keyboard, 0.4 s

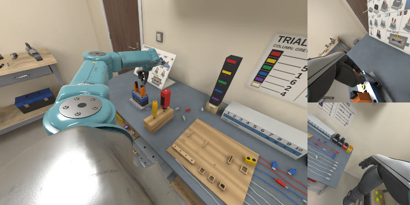R 501 179 -319, 0 100 0, 87 0 49, 96, tips 15 -12 123, 21 106 124, 4 106 125. L -69 413 703, 0 100 1, 69 1 -72, 0, tips 15 -36 124, 16 -57 125, 6 -45 62. Base. Head 61 40. Camera 584, 0 65 76, 100 0 0

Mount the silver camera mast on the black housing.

L> d1 f24 q1 x1
